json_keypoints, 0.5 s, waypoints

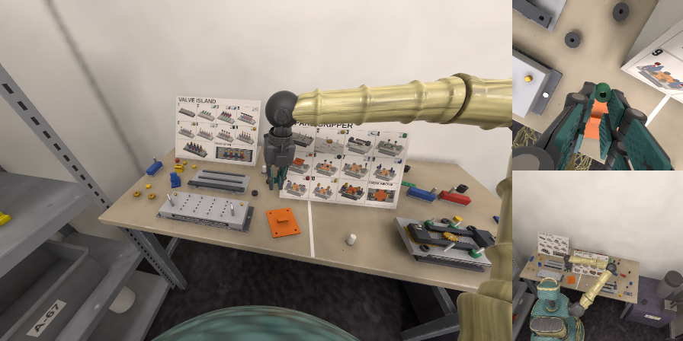R 550 -58 127, 0 1 -100, 7 -100 -1, 16. Base. Camera 136 -1 502, 78 1 -63, 1 -100 0
{"arm": {"points": [549.8, -59.9, 246.5, 548.3, -40.1, 126.8, 550.9, -76.4, 126.3]}, "base": [0.0, 0.0, 0.000]}

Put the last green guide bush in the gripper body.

{"arm": {"points": [551.2, -67.7, 238.3, 549.9, -57.1, 118.3, 552.0, -76.9, 118.2]}}
